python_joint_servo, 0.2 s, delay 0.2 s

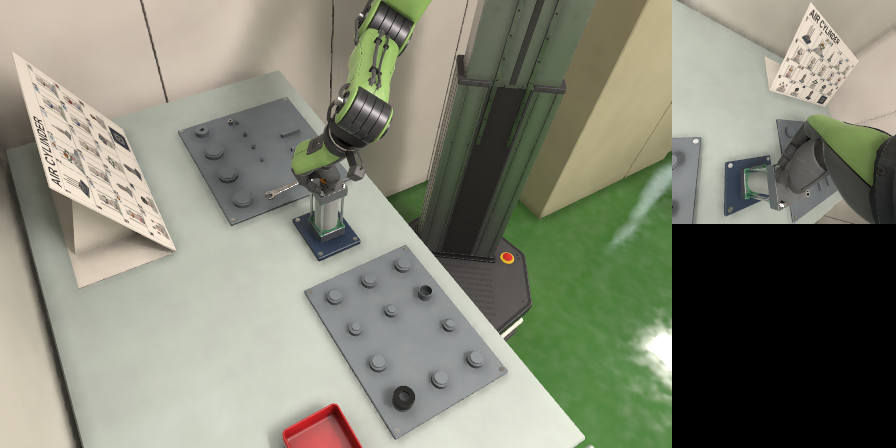R joints 12 28 88 -113 83, 407 -411 160, -20 20 -96, -12 -98 -18, 0, tips 16 39 123, 17 55 124, 6 45 63, -10 43 56. Torso joints 945. Base. Camera 1085 -334 881, -64 -5 -77, -11 99 3
arm.servo_j([0.209, 0.489, 1.544, -1.965, 1.450])
arm.gripper.move(0.000)
arm.move_thumb(0.016, 0.039, 0.123)
arm.move_index(0.017, 0.055, 0.124)
arm.move_middle(0.006, 0.045, 0.063)
arm.move_ring(-0.010, 0.043, 0.056)
torso.move(0.945)
base.move(0.000, 0.000, 0.000)

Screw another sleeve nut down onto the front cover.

arm.servo_j([0.209, 0.489, 1.542, -1.964, 1.447])
arm.gripper.move(0.003)
arm.move_thumb(0.015, 0.033, 0.123)
arm.move_index(0.016, 0.061, 0.125)
arm.move_middle(0.006, 0.044, 0.068)
arm.move_ring(-0.010, 0.042, 0.060)
